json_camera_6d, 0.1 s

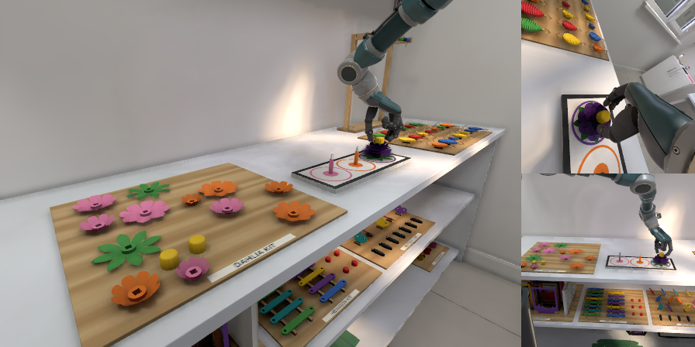R 359 -111 810, 2 94 34, 100 -3 2, 38, tips 15 20 124, 24 73 125, 6 73 125, -10 40 66, -21 39 59. Base. Camera 261, -2 -94 -35
{"arm": {"position": [0.359, -0.111, 0.810], "rotation": [-0.030, -0.342, 0.939, 0.999, -0.029, 0.022], "gripper": 0.038, "thumb": [0.015, 0.020, 0.124], "index": [0.024, 0.073, 0.125], "middle": [0.006, 0.073, 0.125], "ring": [-0.010, 0.040, 0.066], "little": [-0.021, 0.039, 0.059]}, "base": [0.000, 0.000, 0.000]}

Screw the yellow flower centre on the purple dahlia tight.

{"arm": {"position": [0.360, -0.111, 0.810], "rotation": [-0.205, -0.330, 0.922, 0.979, -0.090, 0.185], "gripper": 0.039, "thumb": [0.015, 0.020, 0.124], "index": [0.024, 0.074, 0.125], "middle": [0.006, 0.073, 0.125], "ring": [-0.010, 0.040, 0.066], "little": [-0.021, 0.039, 0.059]}, "base": [0.000, 0.000, 0.000]}
